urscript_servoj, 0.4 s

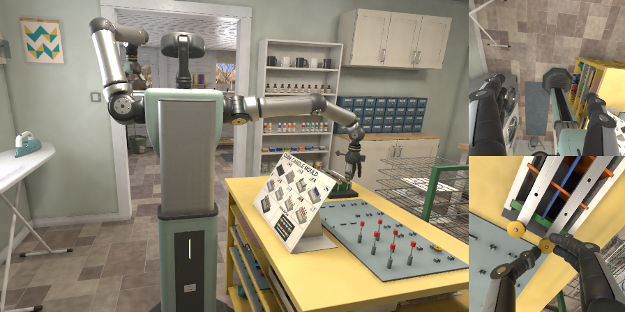R joints 55 108 -96 49 -63 33 94, 75 -872 949, 1 -1 -100, 58 -82 2, 18, tips 0 -18 144, 23 13 145, 0 17 146, -23 78 145. L joints 161 17 -145 85 -84 65 -142, 508 225 1362, 0 0 -100, 0 -100 0, 126, tips 0 76 145, 23 -74 147, 0 -74 147, -23 -74 147. Torso joints 785. Base. Camera -1130 69 1432, 93 -24 -26, -24 -97 3
servoj([0.9680, 1.8776, -1.6786, 0.8585, -1.0921, 0.5749, 1.6450]) # right
rq_move(219) # right
set_thumb([0.000, -0.018, 0.144]) # right
set_index([0.023, 0.013, 0.145]) # right
set_middle([0.000, 0.017, 0.146]) # right
set_ring([-0.023, 0.078, 0.145]) # right
servoj([2.8064, 0.2980, -2.5222, 1.4920, -1.4588, 1.1402, -2.4816]) # left
rq_move(0) # left
set_thumb([0.000, 0.076, 0.145]) # left
set_index([0.023, -0.074, 0.147]) # left
set_middle([0.000, -0.074, 0.147]) # left
set_ring([-0.023, -0.074, 0.147]) # left
set_torso([0.785])
set_base([0.000, 0.000, 0.0000])

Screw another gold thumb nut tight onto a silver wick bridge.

servoj([1.2069, 1.8858, -1.7104, 0.8284, -1.2472, 0.4002, 2.4074]) # right
rq_move(248) # right
set_thumb([0.000, -0.010, 0.141]) # right
set_index([0.023, 0.009, 0.144]) # right
set_middle([0.000, 0.009, 0.144]) # right
set_ring([-0.023, 0.077, 0.146]) # right
set_base([0.000, 0.000, 0.0001])
